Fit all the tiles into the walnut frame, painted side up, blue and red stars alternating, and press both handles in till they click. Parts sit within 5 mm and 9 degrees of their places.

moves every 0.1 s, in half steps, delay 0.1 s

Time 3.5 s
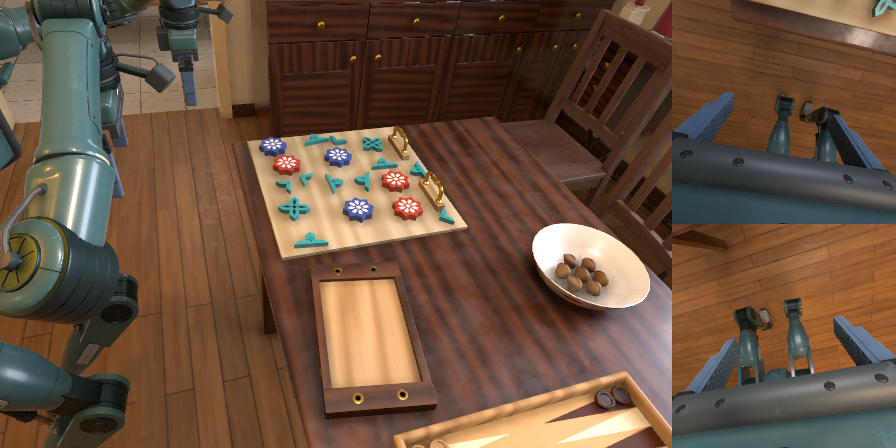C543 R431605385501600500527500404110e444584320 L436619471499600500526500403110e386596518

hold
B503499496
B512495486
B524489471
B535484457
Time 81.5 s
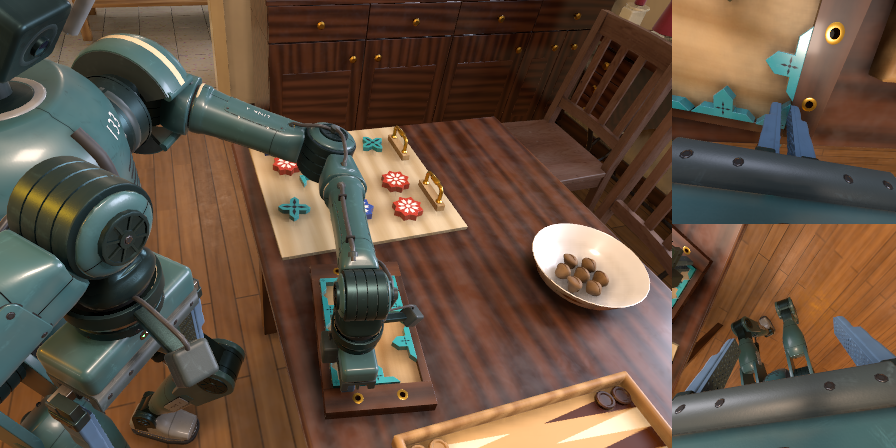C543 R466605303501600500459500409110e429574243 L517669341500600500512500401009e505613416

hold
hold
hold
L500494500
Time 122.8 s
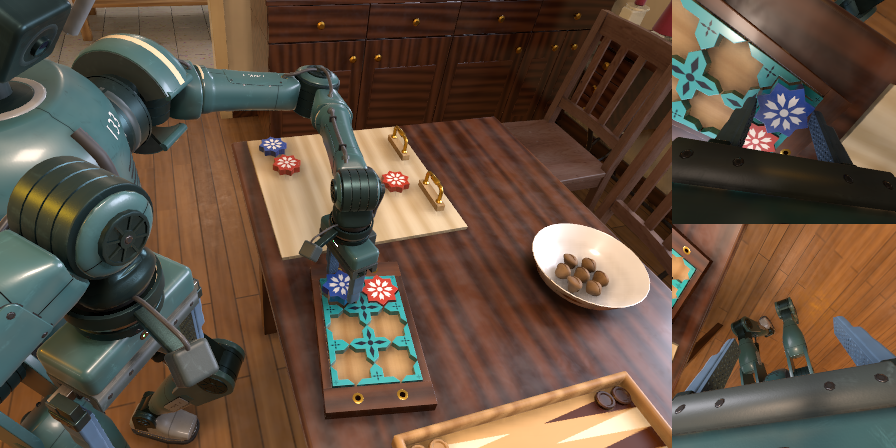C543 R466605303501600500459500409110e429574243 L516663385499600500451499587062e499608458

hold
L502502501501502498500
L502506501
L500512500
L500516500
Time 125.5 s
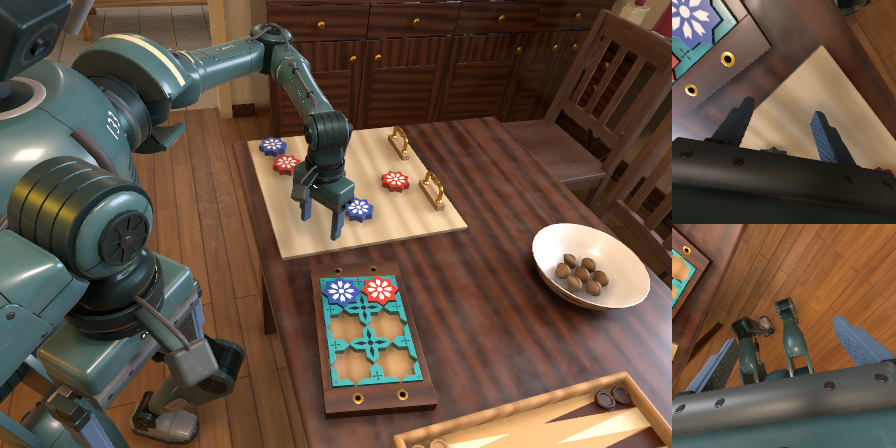C543 R466605303500600500459500409110e429574243 L504659421500600500422500562067e471600489

L457500632500460500500
L456500629500462500500
L458500630502460501500e368460515
L457500632502460501500e376468501
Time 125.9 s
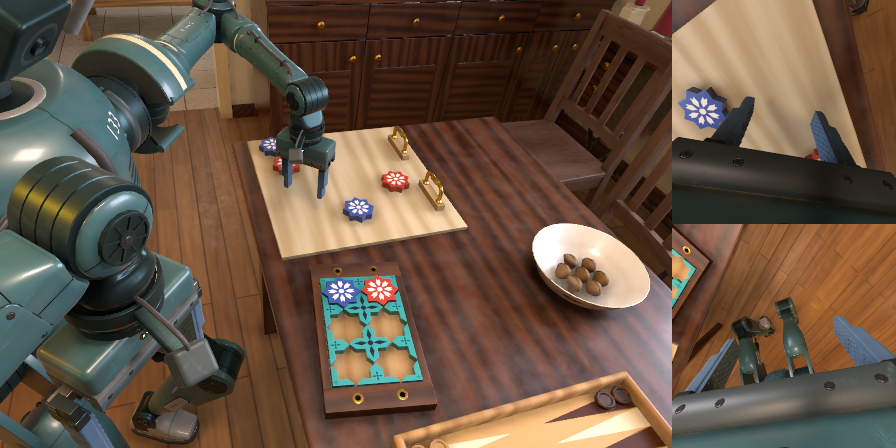C543 R466605303500600500459500409110e429574243 L495659449500600499407500537067e441590501

L460502621500464500500
L465506605500468500500
L474512581502474501500
L483518553502484501500
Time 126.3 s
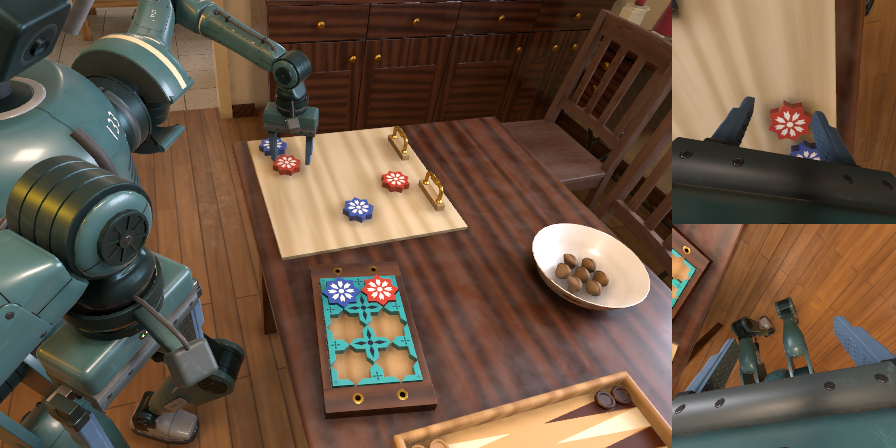C543 R466605303501600500459500409110e429574243 L486660475500600499401500510067e418584500

L492516529502492501500
L496508512
hold
L500500500500500500500
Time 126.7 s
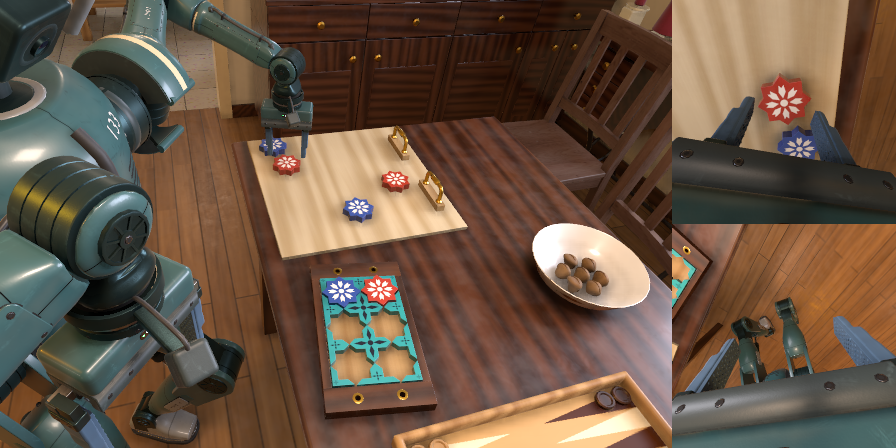C543 R466605303500600500459500409110e429574243 L484663483499600500400499502067e415582499

hold
L501508498500500500506
L501524498
L500532500
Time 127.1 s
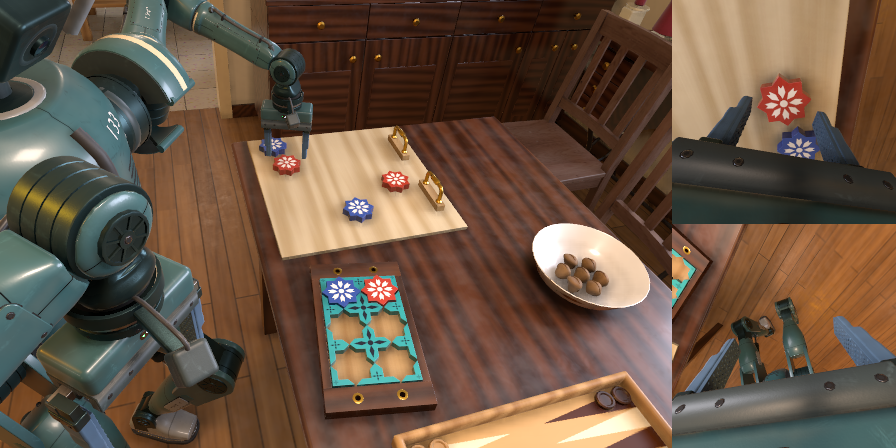C543 R466605303501600500459500409110e429574243 L484664483499600500400499502073e415582499

L500526500e506510502
L500516500
hold
L500502500
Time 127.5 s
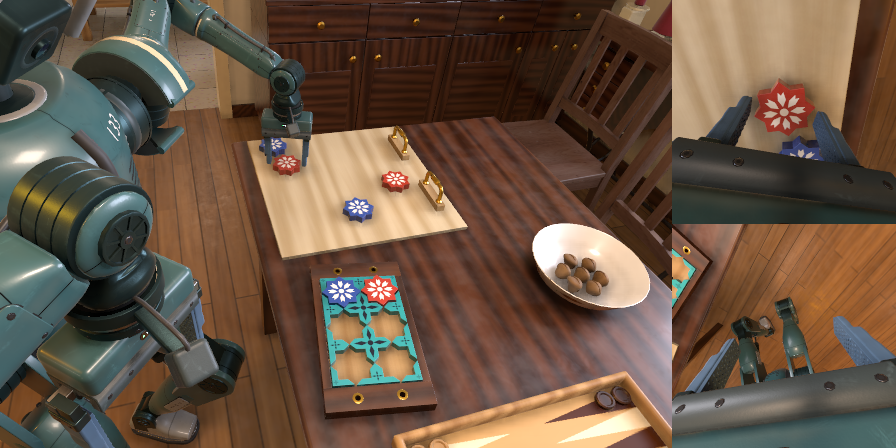C543 R466605303500600500459500409110e429574243 L484669483499600500400499502073e417584499

hold
hold
L500500500500500500484
hold
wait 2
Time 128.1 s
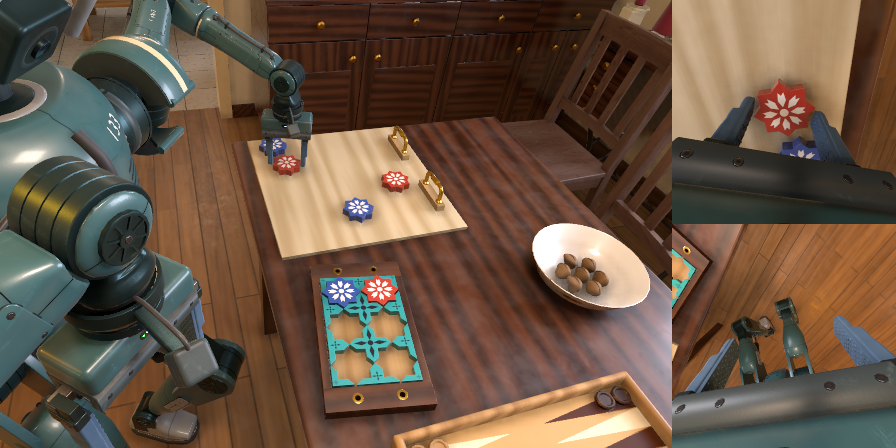C543 R466605303501600500459500409110e429574243 L484669483499600500400499502063e417584500

hold
L498500499500500500492
L500492500
L500480500
L502468491
L506464479
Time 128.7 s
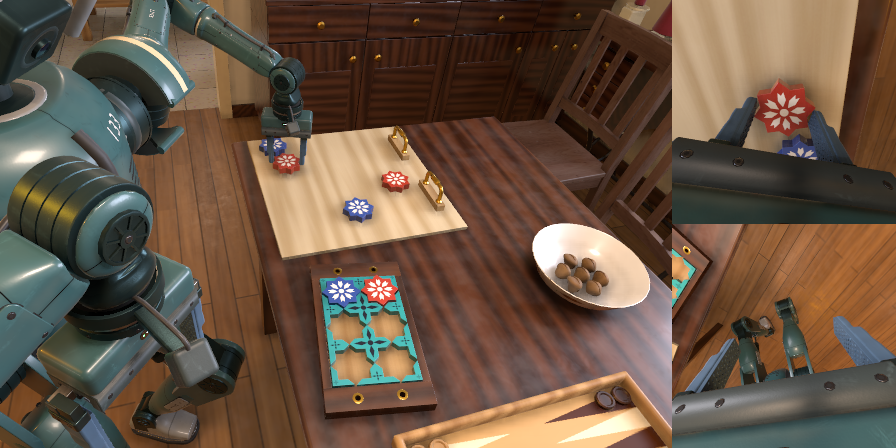C543 R466605303500600500459500409110e429574243 L484667483499600500400499502062e416583499

L514464457500502500500
L520466429500504500500
L528474407500506500500
L534488389500508500500
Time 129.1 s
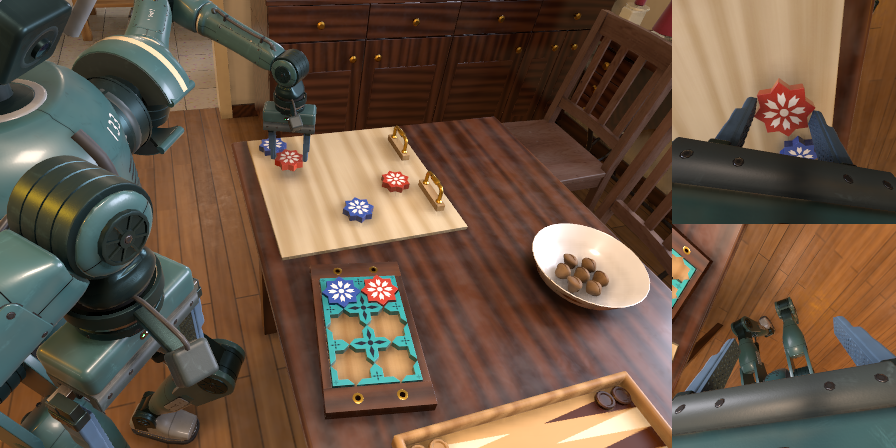C543 R466605303501600500459500409110e429574243 L486659474500600500400500503062e419584500

L536498381500508500500
L537500376498508499500
L537500379497508500500
L536500378499508502500
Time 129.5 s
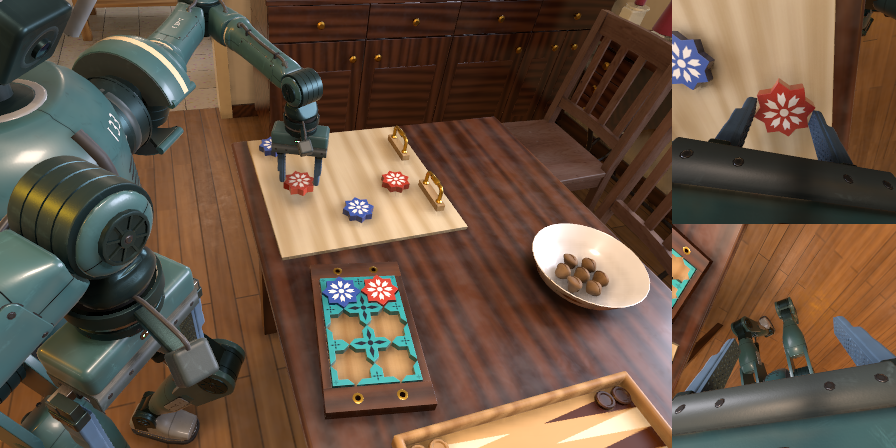C543 R466605303501600500459500409110e429574243 L494658449500600501400500509062e441590501

L536500378500508500500e635544452
L536500378498508499500e629536434
L539500377498508499500e622530423
L536500378500508500500e615526410
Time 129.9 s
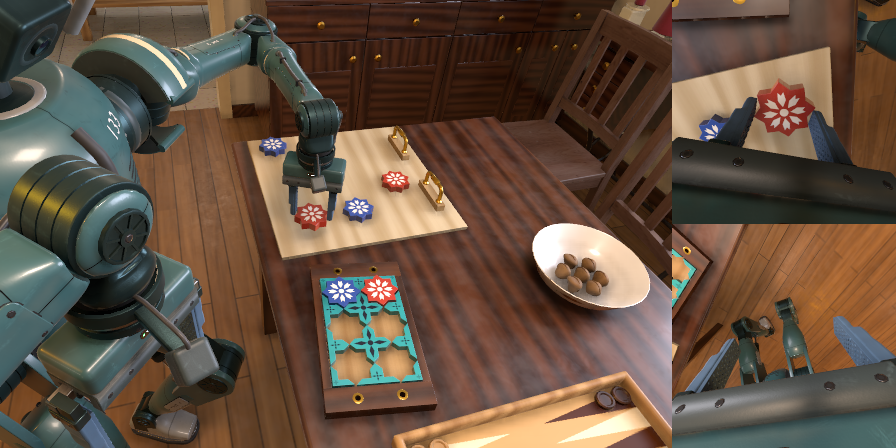C543 R466604303501600500459500409110e429574243 L502658423499600500401499515062e470600490

L536498378500508500500
L536498378498508499500
L536500378498508499500
L535500382498506499500
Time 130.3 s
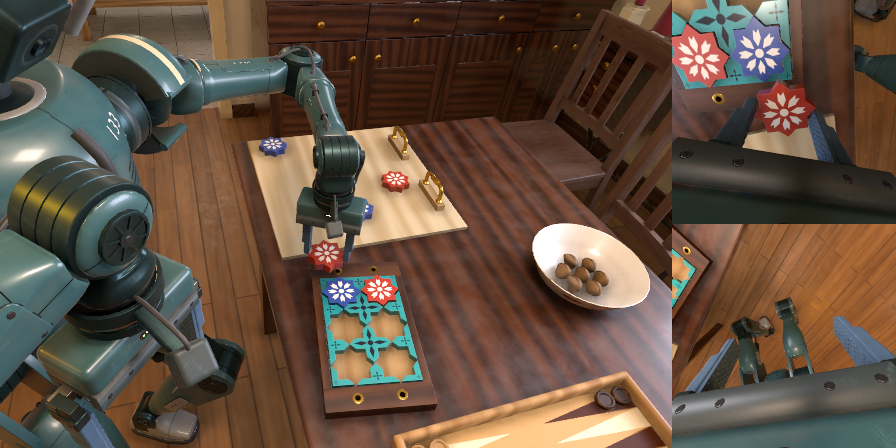C543 R466605303501600500459500409110e429574243 L509658396499600501402499521062e492605469

L531502394498506499500
L526508413498506499500
L520514437
L514518460500504500500
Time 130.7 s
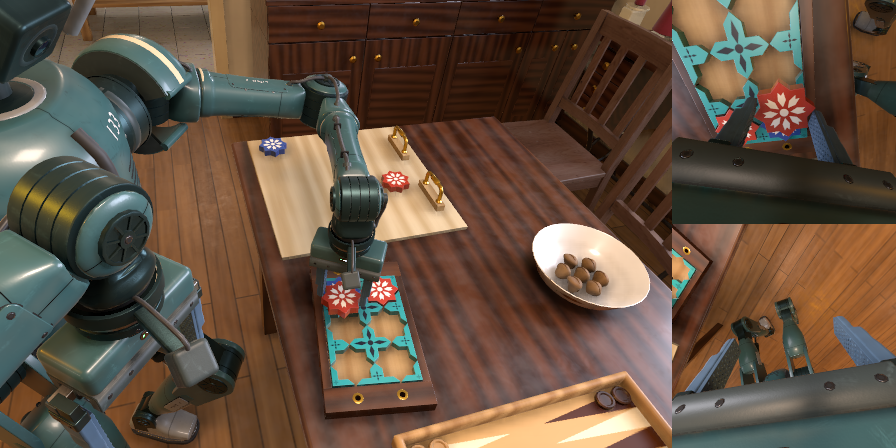C543 R466605303501600500459500409110e429574243 L516659373499600501403499525062e503608447

L509518479
L505512491
L501506496498500499500
L500502500
